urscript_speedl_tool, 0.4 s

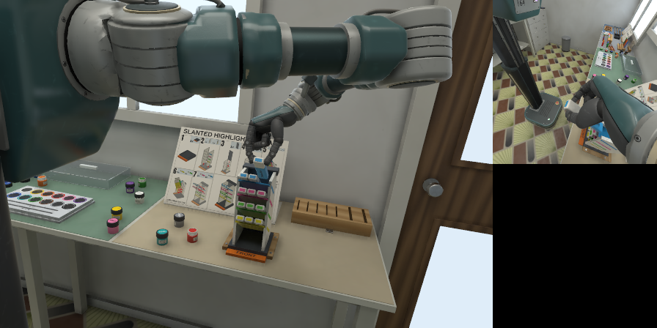R 47 218 699, -11 88 -47, -97 -1 22, 10, tips 17 29 124, 17 63 125, 7 45 63, -10 43 56, -22 42 51. Base. Camera 542, 3 32 95, 100 -8 0

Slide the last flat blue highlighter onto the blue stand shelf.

speedl(in_tool([-0.026, 0.006, 0.003, 0.01, 0.01, 0.01]), a=5)
rq_move(255)
set_thumb([0.000, 0.000, 0.000])
set_index([0.000, 0.000, 0.000])
set_middle([0.000, 0.000, 0.000])
set_ring([0.000, 0.000, 0.000])
set_little([0.000, 0.000, 0.000])
set_base([0.000, 0.000, 0.000])
